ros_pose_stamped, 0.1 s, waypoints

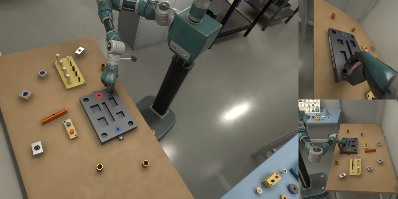R 441 -129 67, 0 3 -100, 83 56 1, 20, tips 15 28 124, 24 62 126, 6 63 125, -10 43 56, -22 41 51. Base. Camera 930 325 980, -53 -24 -81, -65 73 21
pose: {position: {x: 0.4413, y: -0.1290, z: 0.0674}, orientation: {x: -0.469, y: -0.883, z: -0.011, w: 0.007}}
gripper: {position: 0.0197}
thumb: {thumb_x: 0.0145, thumb_y: 0.0281, thumb_z: 0.1241}
index: {index_x: 0.0239, index_y: 0.0622, index_z: 0.1257}
middle: {middle_x: 0.0060, middle_y: 0.0634, middle_z: 0.1253}
ring: {ring_x: -0.0104, ring_y: 0.0428, ring_z: 0.0561}
little: {little_x: -0.0219, little_y: 0.0415, little_z: 0.0509}
base: {forward: 0.0000, left: 0.0000, turn_left: 0.000}

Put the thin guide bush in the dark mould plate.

pose: {position: {x: 0.4389, y: -0.1368, z: 0.0780}, orientation: {x: -0.473, y: -0.881, z: -0.007, w: 0.001}}
gripper: {position: 0.0191}
thumb: {thumb_x: 0.0146, thumb_y: 0.0278, thumb_z: 0.1240}
index: {index_x: 0.0239, index_y: 0.0642, index_z: 0.1259}
middle: {middle_x: 0.0060, middle_y: 0.0638, middle_z: 0.1254}
ring: {ring_x: -0.0105, ring_y: 0.0425, ring_z: 0.0571}
little: {little_x: -0.0215, little_y: 0.0415, little_z: 0.0508}
